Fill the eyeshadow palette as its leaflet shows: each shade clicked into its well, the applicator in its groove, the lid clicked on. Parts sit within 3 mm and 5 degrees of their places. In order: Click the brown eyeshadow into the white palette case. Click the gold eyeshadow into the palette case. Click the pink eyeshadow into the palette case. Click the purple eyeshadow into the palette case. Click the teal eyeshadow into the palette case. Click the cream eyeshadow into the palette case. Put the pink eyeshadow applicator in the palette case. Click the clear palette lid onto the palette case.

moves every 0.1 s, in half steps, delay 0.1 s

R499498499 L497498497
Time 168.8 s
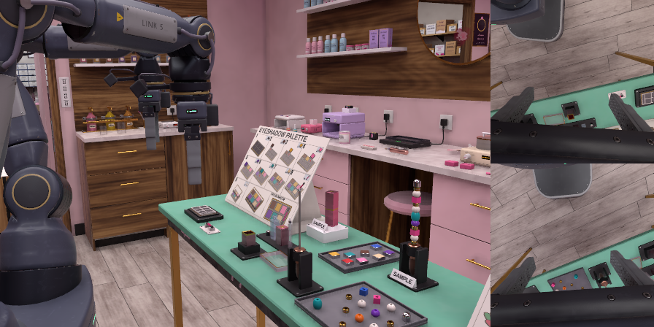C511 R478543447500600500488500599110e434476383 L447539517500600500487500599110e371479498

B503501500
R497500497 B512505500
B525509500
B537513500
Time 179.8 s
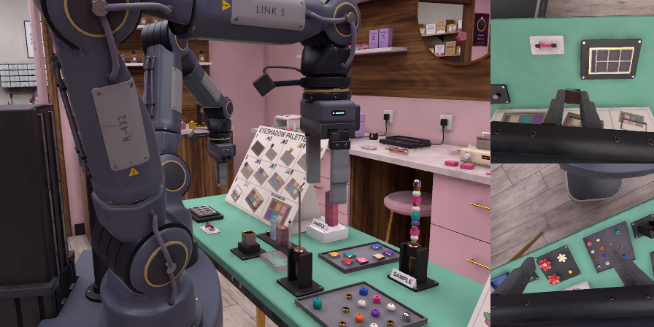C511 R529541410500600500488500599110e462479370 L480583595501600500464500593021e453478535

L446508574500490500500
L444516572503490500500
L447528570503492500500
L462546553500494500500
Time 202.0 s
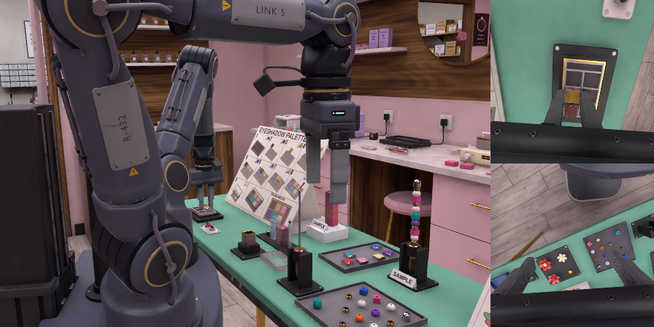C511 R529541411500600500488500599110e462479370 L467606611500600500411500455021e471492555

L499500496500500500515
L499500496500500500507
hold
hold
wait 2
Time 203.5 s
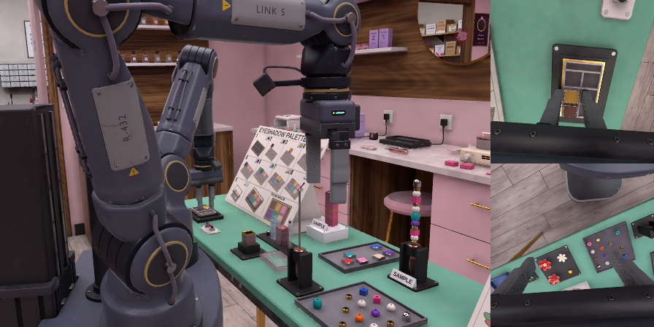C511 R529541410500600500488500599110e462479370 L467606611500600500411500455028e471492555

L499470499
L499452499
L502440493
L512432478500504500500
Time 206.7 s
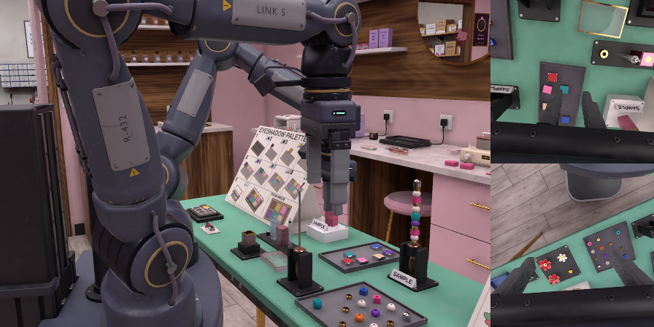C511 R529542410500600500488500599110e462479370 L554582512499600500458500591028e486483527

L565542465500530500500
L546558477500518500500
L526570490
L509566498
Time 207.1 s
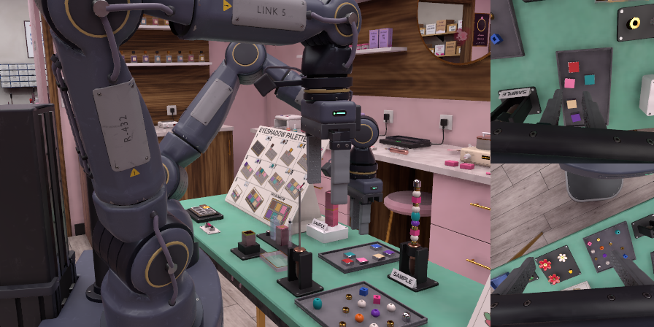C511 R529542410500600500488500599110e462479370 L567593505499600500474499597028e502491523

L501556499
L499542499
L499530501
L499516501
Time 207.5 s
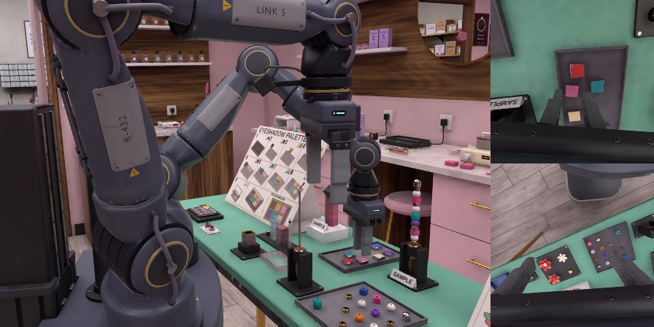C511 R529542410500600500488500599110e462479370 L568604504499600500474500597028e508497521

hold
hold
L499500499
L501504499
L501508499
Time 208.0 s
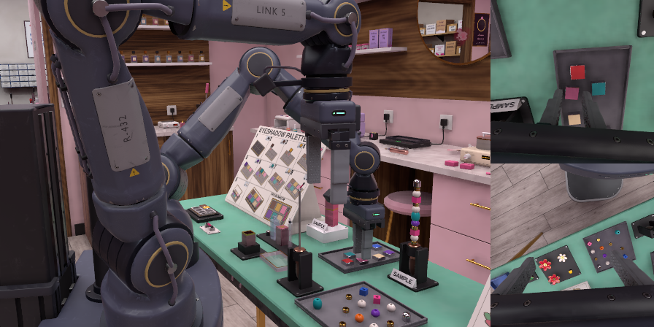C511 R529542410500600500488500599110e462479370 L568606504500600500474500597028e510498521

L500512500
L497510500
L497508500
hold
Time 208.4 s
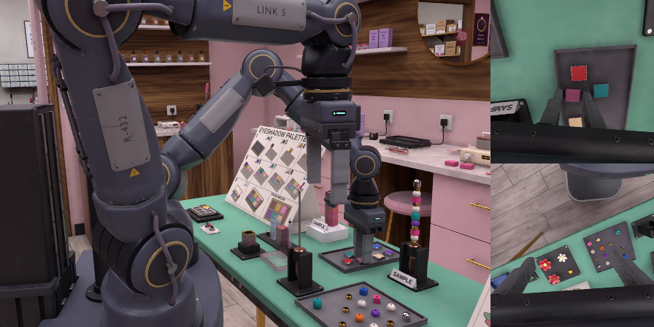C511 R529542410500600500488500599110e462479370 L568608504500600500474500597028e511499521

L499500501
hold
hold
L497498500499500499488
hold
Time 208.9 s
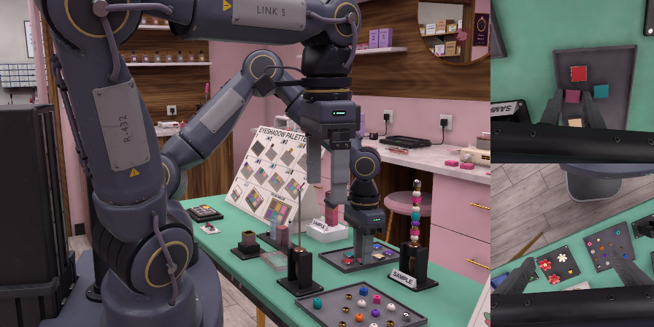C511 R529542410500600500488500599110e462479370 L568609504500600500474500597028e511499521

L497500500
hold
hold
hold
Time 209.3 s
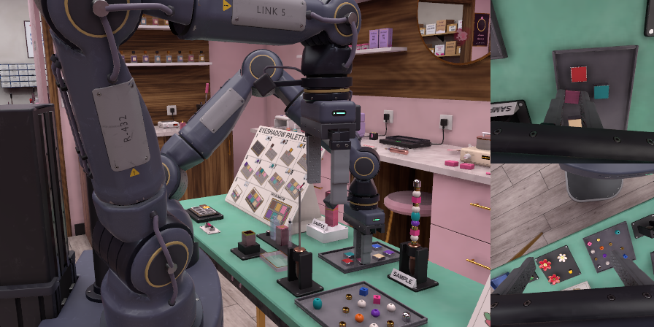C511 R529542410500600500488500599110e462479370 L568609504500600500474500597021e511499521

hold
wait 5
L500486500
L500470500
L497452500
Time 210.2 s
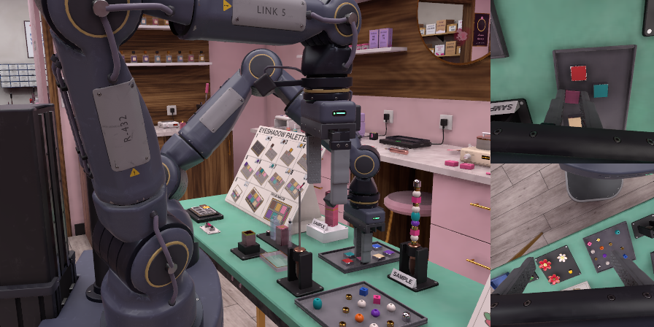C511 R529542410500600500488500599110e462479370 L568607504500600500474500597021e511499521

L493440501
L487426504501496501500
L476422509501492501500
L457430521500482500500
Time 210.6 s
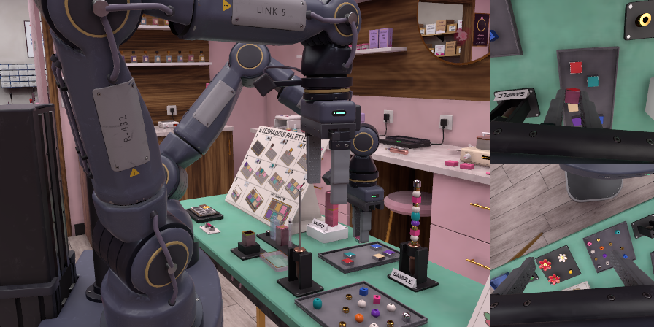C511 R529542410500600500488500599110e462479370 L567593505500600500472500596021e504493522

L439446534500472500500
L429462541500468500500
L426472543500466500500
L423478543500466500500
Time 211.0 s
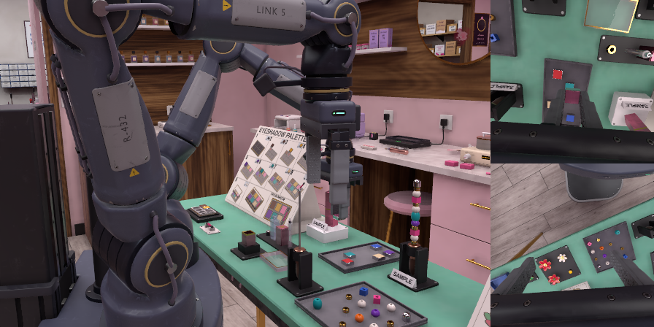C511 R529542410500600500488500599110e462479370 L554583512501600500453500588021e489484525

L419480544501468501500
L417480546500468503500
L416482547499466501500
L420488552500466500500
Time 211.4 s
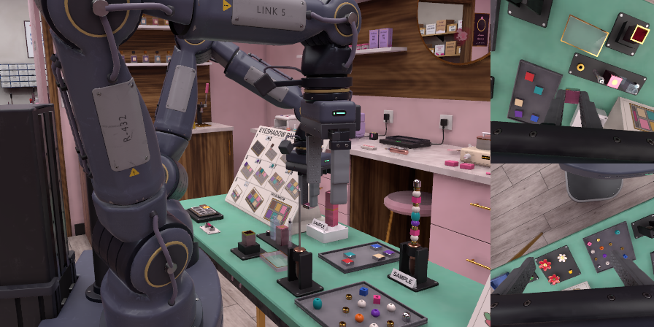C511 R529542410500600500488500599110e462479370 L537579522500600500433500574021e472479529

L427492556501468501500
L429496562501468501500
L430500566500466500500
L437504568500466500500
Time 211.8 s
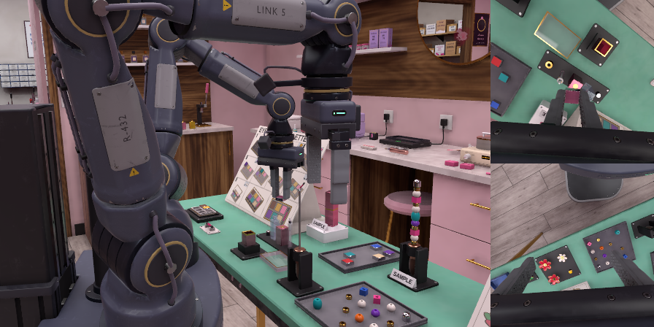C511 R529542410500600500488500599110e462479370 L521577535500600500417500555021e456477532

L443508571501466501500
L444508572501468501500
L443506577500468500500
L443504577500466500500
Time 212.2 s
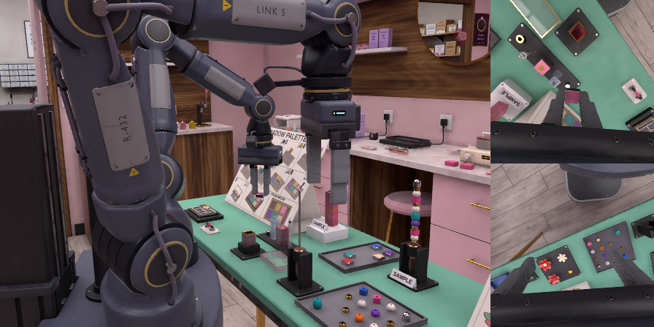C511 R529542410500600500488500599110e462479370 L509579551500600500405500533021e447477532

L444504572500466500500
L444506572501468501500
L446506574503468500500
L444506575503468500500
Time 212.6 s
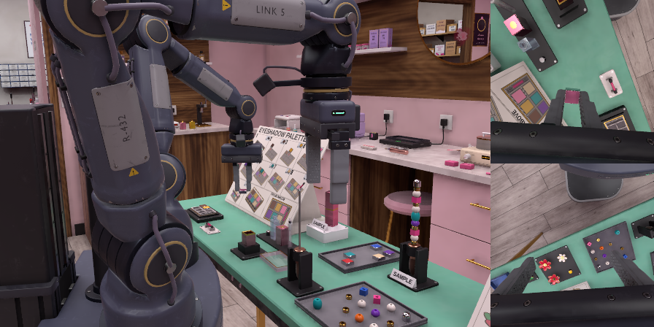C511 R529541410500600500488500599110e462479370 L497580567500600500400500508021e444477531

L446504577500468500500
L446504577500466500500
L448506574500466500500
L447508573501468501500
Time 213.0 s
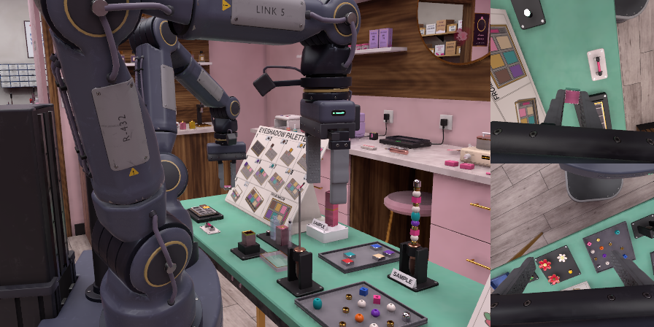C511 R529541410500600500488500599110e462479370 L485582584500600500401500483021e447477532

L447510573501468501500
L449518571501468499500
L450528567501470499500
L461546552501482501500
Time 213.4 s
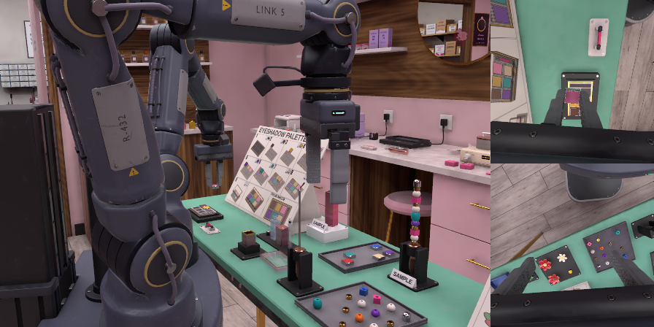C511 R529541410500600500488500599110e462479370 L474585599500600500408500460021e458479537

L477558532501494501500
L490558512
L494552503
L497538497
